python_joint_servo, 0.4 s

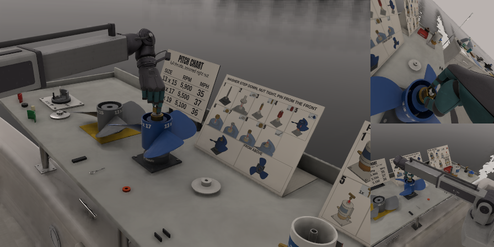R joints 7 92 277 -34 -109 113, 748 -193 1020, 0 -1 -100, -60 -80 0, 5, tips 15 29 122, 16 67 123, 7 32 72, -8 28 66, -17 31 57. Torso joints 694. Base. Camera -207 -883 1470, 79 48 -39, 53 -85 4
arm.servo_j([0.124, 1.606, 0.277, -0.592, -1.897, 1.976])
arm.gripper.move(0.005)
arm.move_thumb(0.015, 0.029, 0.122)
arm.move_index(0.016, 0.067, 0.123)
arm.move_middle(0.007, 0.032, 0.072)
arm.move_ring(-0.008, 0.028, 0.066)
arm.move_little(-0.017, 0.031, 0.057)
torso.move(0.694)
base.move(0.000, 0.000, 0.000)

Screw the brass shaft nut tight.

arm.servo_j([0.123, 1.610, 0.203, -0.635, -1.495, 1.399])
arm.gripper.move(0.008)
arm.move_thumb(0.015, 0.026, 0.122)
arm.move_index(0.015, 0.069, 0.123)
arm.move_middle(0.007, 0.032, 0.073)
arm.move_ring(-0.008, 0.028, 0.067)
arm.move_little(-0.016, 0.030, 0.058)
